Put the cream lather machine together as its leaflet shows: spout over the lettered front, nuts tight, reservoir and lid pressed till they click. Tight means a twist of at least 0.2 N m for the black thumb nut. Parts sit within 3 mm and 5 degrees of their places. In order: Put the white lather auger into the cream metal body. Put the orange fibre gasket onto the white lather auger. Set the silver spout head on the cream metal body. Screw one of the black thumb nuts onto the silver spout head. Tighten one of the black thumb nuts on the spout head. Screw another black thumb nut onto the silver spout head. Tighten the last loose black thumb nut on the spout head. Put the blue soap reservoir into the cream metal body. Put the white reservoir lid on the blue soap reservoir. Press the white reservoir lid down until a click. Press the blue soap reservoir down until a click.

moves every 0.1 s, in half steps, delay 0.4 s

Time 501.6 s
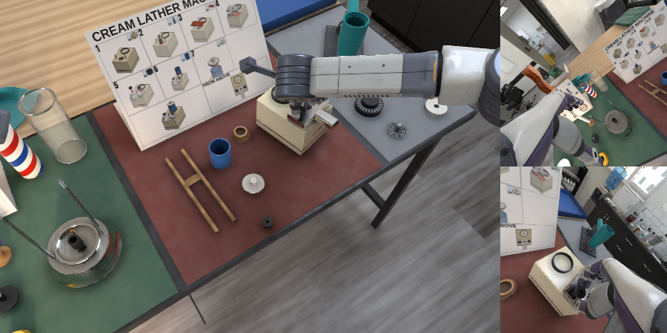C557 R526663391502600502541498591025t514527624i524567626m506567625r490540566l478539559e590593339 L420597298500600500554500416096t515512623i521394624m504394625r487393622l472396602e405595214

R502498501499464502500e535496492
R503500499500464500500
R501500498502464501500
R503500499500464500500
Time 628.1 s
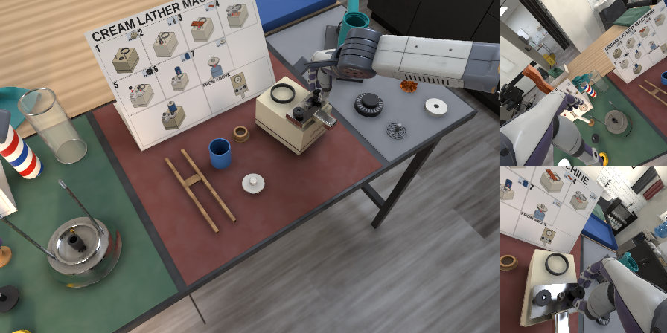C557 R538662404500600500476500597026t515526625i524567626m507568625r490540566l478539560e611592335 L420596298500600500554500416096t515512623i521394624m504394625r487393622l472396602e405595214

R502500501500462500500
R502500501500464500500
R500500500500464500500
R500500500500462500500
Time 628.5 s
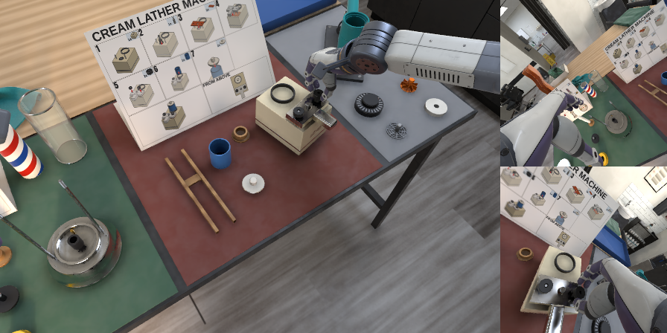C557 R538662404500600500451500587026t515526625i524567626m507568625r490540566l478539560e614593334 L420596298500600500554500416096t515512623i521394624m504394625r487393622l472396602e405595214

R502500501500462500500
R502500501500464500500
R500502500500464500500e488512506
R500502500500462500500
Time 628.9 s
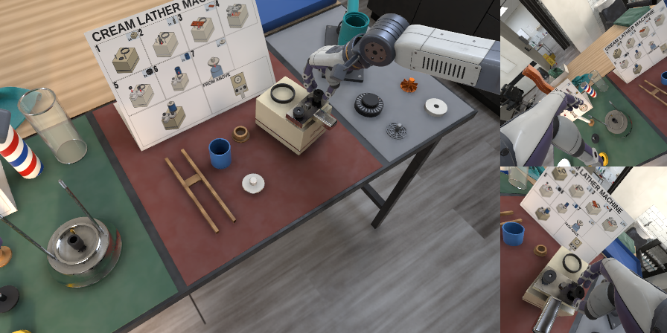C557 R538662404500600500431500573026t515526625i524567626m507568625r490540566l478539560e615597333 L420596298500600500554500416096t515512623i521394624m504394625r487393622l472396602e405595214

R500500500500462500500
R500502500500462500500
R500500500500464500500
R500500500500464500500
